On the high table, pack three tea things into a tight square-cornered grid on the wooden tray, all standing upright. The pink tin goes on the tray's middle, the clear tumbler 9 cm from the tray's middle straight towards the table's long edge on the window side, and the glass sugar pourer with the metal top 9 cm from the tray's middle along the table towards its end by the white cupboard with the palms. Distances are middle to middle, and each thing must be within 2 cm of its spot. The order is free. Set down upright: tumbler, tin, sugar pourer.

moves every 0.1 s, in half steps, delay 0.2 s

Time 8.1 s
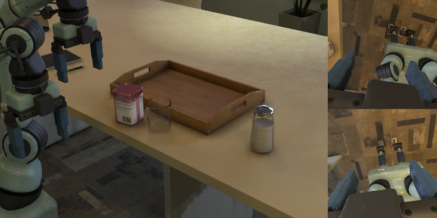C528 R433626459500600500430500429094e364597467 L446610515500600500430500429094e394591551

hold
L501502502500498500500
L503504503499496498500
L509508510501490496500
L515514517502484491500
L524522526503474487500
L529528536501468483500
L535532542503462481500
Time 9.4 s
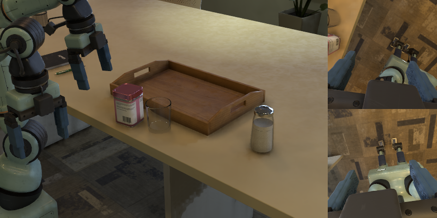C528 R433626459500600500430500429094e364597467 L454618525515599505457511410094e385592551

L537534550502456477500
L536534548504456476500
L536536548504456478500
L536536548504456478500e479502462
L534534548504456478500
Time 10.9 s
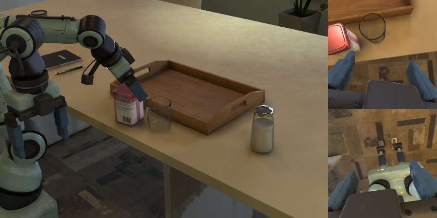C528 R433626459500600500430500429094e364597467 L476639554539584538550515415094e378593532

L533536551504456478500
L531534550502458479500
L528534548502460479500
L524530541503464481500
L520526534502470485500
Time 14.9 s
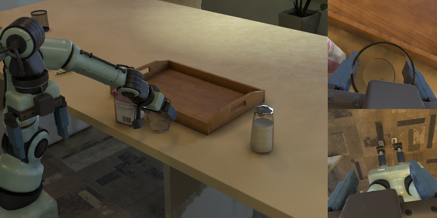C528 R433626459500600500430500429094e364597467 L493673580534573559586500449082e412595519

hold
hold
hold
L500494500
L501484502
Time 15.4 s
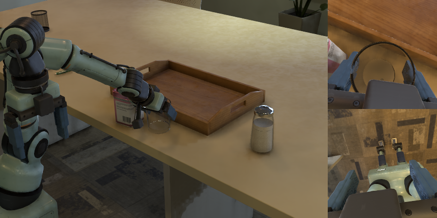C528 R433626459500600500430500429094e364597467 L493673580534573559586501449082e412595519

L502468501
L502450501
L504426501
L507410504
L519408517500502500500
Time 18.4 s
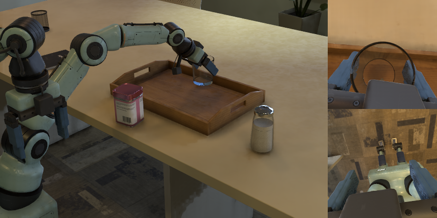C528 R433626459500600500430500429094e364597467 L534666649553573544564500423082e440619583

hold
hold
L500498500
hold
hold
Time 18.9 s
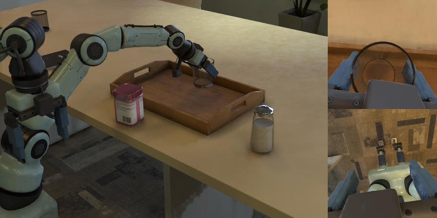C528 R433626459500600500430500429094e364597467 L534668649553573544564500423082e441619583

L499500498
L499502498
L498506499
L498508501
L498512501
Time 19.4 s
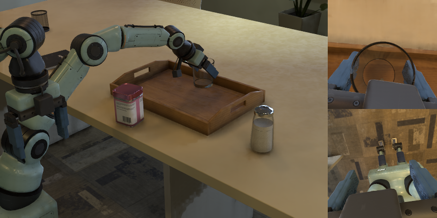C528 R433626459500600500430500429094e364597467 L534668649553573544564500423082e441619583

L498514501
L500514500
L500512500
L499508498
L499508498
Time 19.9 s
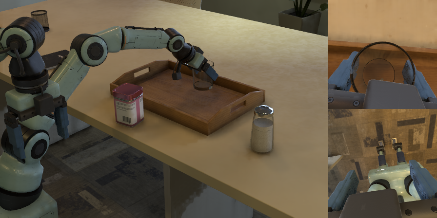C528 R433626459500600500430500429094e364597467 L534671650553573544564500423082e441619583

hold
hold
L499510498498500501514
hold
hold
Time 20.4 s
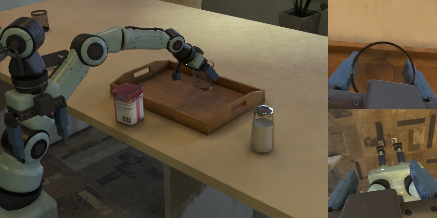C528 R433626459500600500430500429094e364597467 L534671649553572544564501423082e441619583

hold
hold
hold
L498494499
L493484496
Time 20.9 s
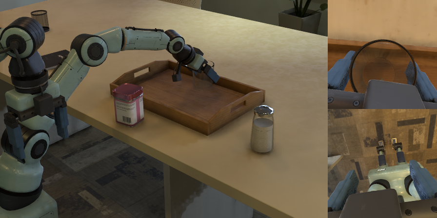C528 R433626459500600500430500429094e364597467 L534672649553573544564500423094e441619583

L486466487
L478448481
L469428471
L459414464
L445410453499498502500
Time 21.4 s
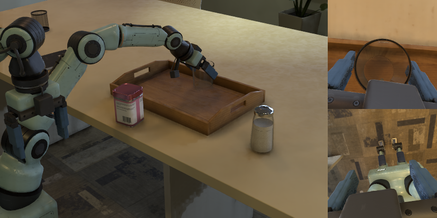C528 R433626459500600500430500429094e364597467 L532667647553573544564500423094e439617582

L436414443495496505500
L425428434492494508500
L419442427491490511500
L411458421487488514500
L406468416486486516500
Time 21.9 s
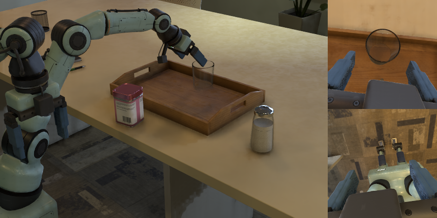C528 R433626459500600500430500429094e364597467 L521651638550575543565500424094e431605570

L401476414484486517500
L400478412483486515500
L398482412485486515500
L399488414485486513500
L401494414485486513500
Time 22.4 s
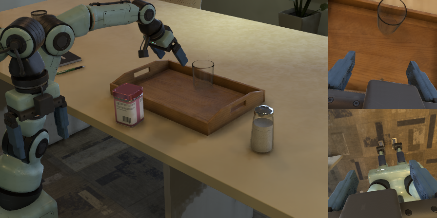C528 R433626459500600500430500429094e364597467 L502644621539583540572500430094e424596551

L402500411487486512500
L402506409486488510500
L402512409488488510500
L407516414490488507500
L415518420491490507500
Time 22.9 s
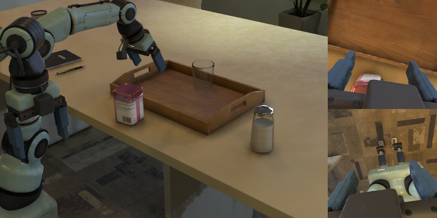C528 R433626459500600500430500429094e364597467 L483644604529589536578500437094e414593532

L429518431493492506500
L441516444493494506500
L459512459
L472508475497496503500
L485504485
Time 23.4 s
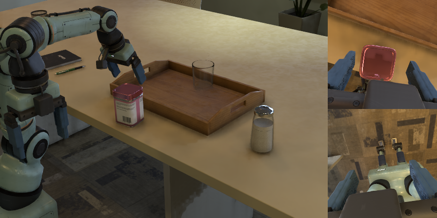C528 R433626459500600500430500429094e364597467 L468647590524591533581500442094e403595517

hold
hold
hold
hold
L501504502
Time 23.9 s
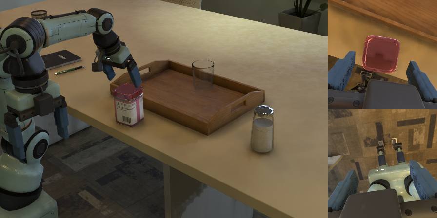C528 R433626459500600500430500429094e364597467 L465648588522592532582500443094e401595514

L501510502
L502520506
L502532508e511500501
L503544510
L506556513
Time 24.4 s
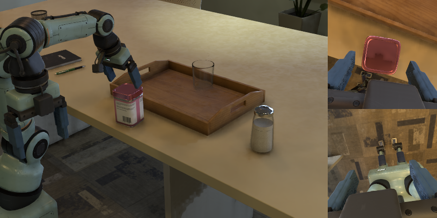C528 R433626459500600500430500429094e364597467 L466649588522592532582500443094e401595514

L508564512
L510568514
L508566512
L507562510
L505552509
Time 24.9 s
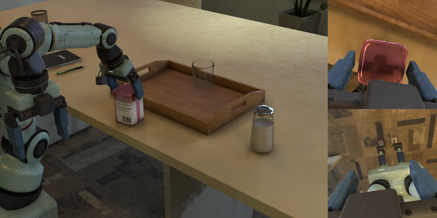C528 R433626459500600500430500429094e364597467 L467659590522592532582500443094e404595516

L504542507
L502530506
L504520505
L501512504
L501506502
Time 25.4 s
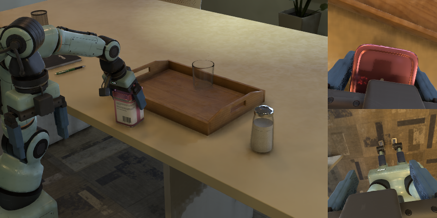C528 R433626459500600500430500429094e364597467 L468670592522592532582500443094e406594520

hold
hold
hold
L500500500500500500493
hold
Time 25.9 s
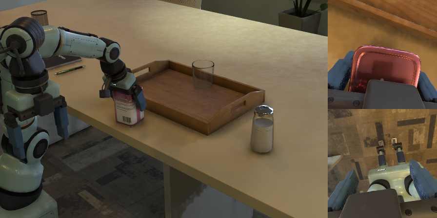C528 R433626459500600500430500429094e364597467 L468671593522592532582500443094e407594521

hold
hold
hold
hold
L500500500500500500493
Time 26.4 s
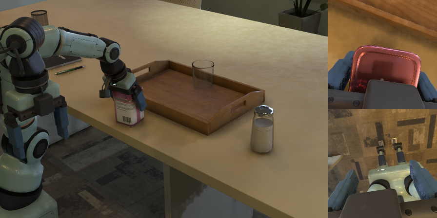C528 R433626459500600500430500429094e364597467 L468671593522592532582500443088e407594521

hold
hold
hold
L500500500500500500493
L500500500500500500504
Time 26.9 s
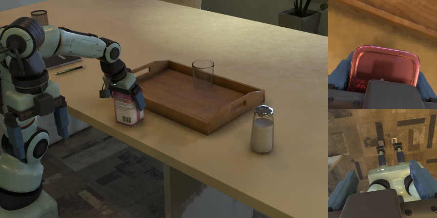C528 R433626459500600500430500429094e364597467 L468671593522592532582500443085e407594521

hold
hold
hold
hold
L500494500
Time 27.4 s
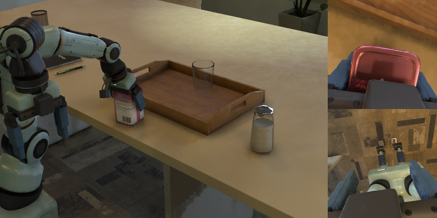C528 R433626459500600500430500429094e364597467 L468671593522592532582500443085e407594521

L500484500
L499468498
L499450498e496504485
L502428499
L507412504
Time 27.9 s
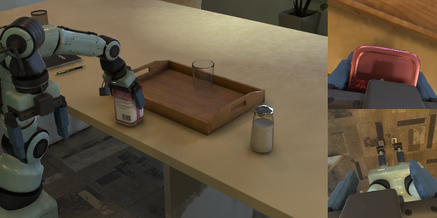C528 R433626459500600500430500429094e364597467 L468668593522592532582500443085e406594521

L521412517500502500500
L536424531500504500500
L555450549500506500500
L569472561500506500500
L579490567500508500500
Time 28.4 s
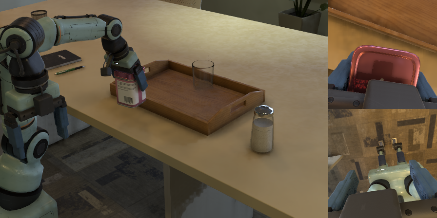C528 R433626459500600500430500429094e364597467 L470654594522592532582500442085e407594521

L582498568499508498500
L584502568501510498500
L585502567501510498500
L585504567502508499500
L586506569500508500500
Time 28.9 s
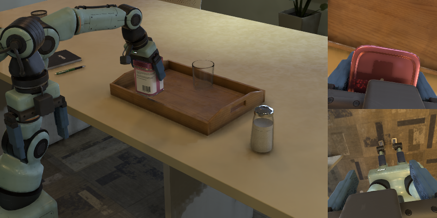C528 R433626459500600500430500429094e364597467 L487651608524592530578500438085e416593538

L584506570500508500500
L583506572499508498500
L582512570501508498500
L579522567501508498500
L568538558502508499500
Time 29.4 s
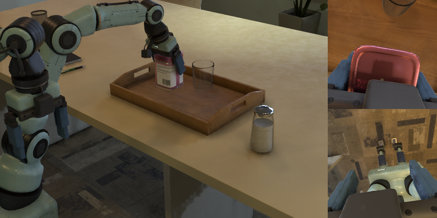C528 R433626459500600500430500429094e364597467 L503652621525592529575500433085e427599558

L557552546
L540558530
L526554518
L513540511
L505528505
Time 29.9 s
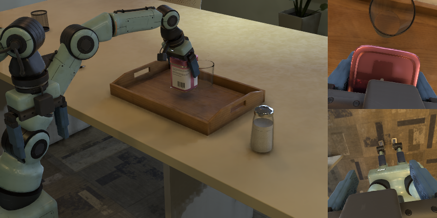C528 R433626459500600500430500429094e364597467 L515661631527592528572501430085e436609574

hold
hold
L500502500
hold
hold
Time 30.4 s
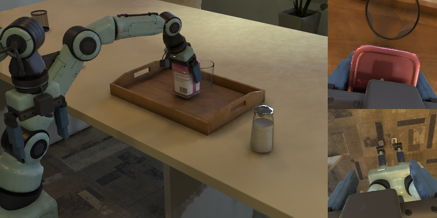C528 R433626459500600500430500429094e364597467 L517666632527592529572501430085e437611575

hold
L499500498
hold
L499504498
L499506498
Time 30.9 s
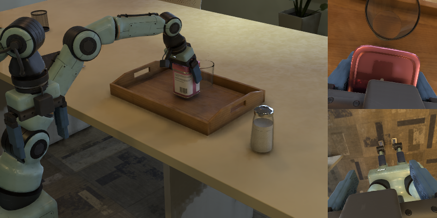C528 R433626459500600500430500429094e364597467 L517666632527592528572501430085e438611575

L500510500
L500510500
L500510500
L499510498
hold
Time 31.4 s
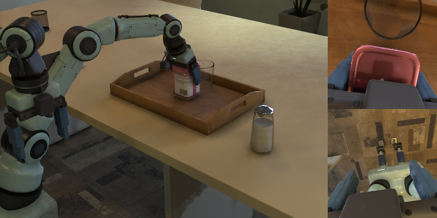C528 R433626459500600500430500429094e364597467 L517668632527592529572501430085e437611575

L499504498
L500502500
hold
hold
L500504500500500500514
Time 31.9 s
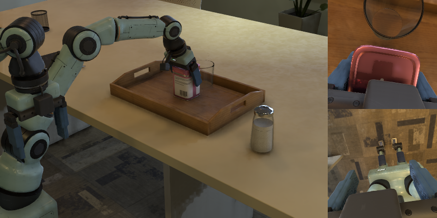C528 R433626459500600500430500429094e364597467 L517669632527592529572501430085e437611575

hold
hold
hold
hold
hold
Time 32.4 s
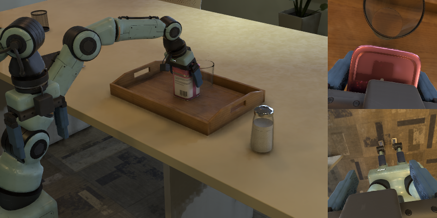C528 R433626459500600500430500429094e364597467 L517669632527592528572500430094e438611575

L499492498
L496482495
L491464490
L486446487
L481424483
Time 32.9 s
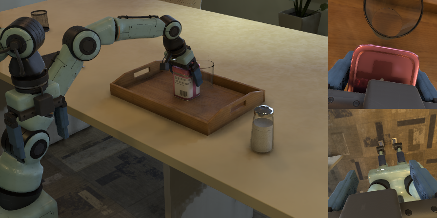C528 R433626459500600500430500429094e364597467 L516668632527592528572500430094e437611575

L477408477
L478398465500502500500
L484396450501506498500
L498418428503512495500
L515444406506518492500
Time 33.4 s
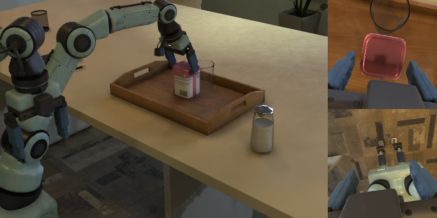C528 R433626459500600500430500429094e364597467 L513652627527592529571500430094e434607571

L532470391508522492500
L542486384509526489500
L548494383509526489500
L552500381509528489500
L552500381507528488500
